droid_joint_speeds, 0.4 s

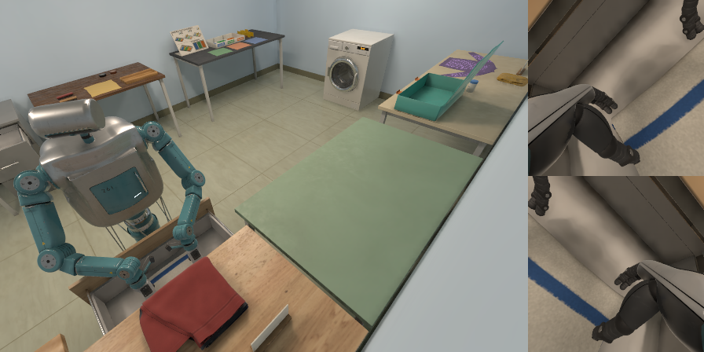R joints 44 19 -60 77 19 -66 52, 521 -116 628, -21 -1 -98, 98 1 -21, 84, tips 15 -2 124, 21 96 125, 4 96 125. L joints 42 16 -56 76 16 -67 51, 518 99 627, -21 0 -98, -98 -1 21, 83, tips 15 2 124, 21 -96 125, 4 -96 125. Torso joints 241. Base. Camera 1231 -15 1745, -58 46 -67, 67 74 -7

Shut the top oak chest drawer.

[-0.01, 0.03, 0.01, 0.08, -0.01, -0.04, 0.02, 0.13, 0.000, 0.000, 0.000, 0.000, 0.000, 0.000, 0.000, 0.000, 0.000, 0.00, 0.02, 0.00, 0.08, -0.01, -0.05, 0.01, 0.13, 0.000, 0.000, 0.000, 0.000, 0.000, 0.000, 0.000, 0.000, 0.000, 0.000, 0.000, 0.000, 0.000]
